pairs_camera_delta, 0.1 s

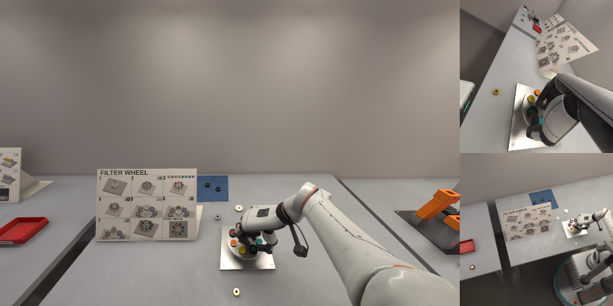R 86 342 557, 0 88 47, -92 -18 34, 10, tips 24 44 155, 25 89 157, 9 62 105, -14 57 94, -31 55 85. Base. Camera 629, 0 -88 -47

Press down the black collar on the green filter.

position x=+0 y=+0 z=+0 rotation rx=+0.0 ry=+0.0 rz=-0.2 grip=-4 thumb thumb_x=+0 thumb_y=+1 thumb_z=+0 index index_x=+1 index_y=-4 index_z=+0 middle middle_x=+0 middle_y=+1 middle_z=+1 ring ring_x=+0 ring_y=+0 ring_z=+1 little little_x=+0 little_y=+0 little_z=+0 | base forward=+0 left=+0 turn_left=+0.0
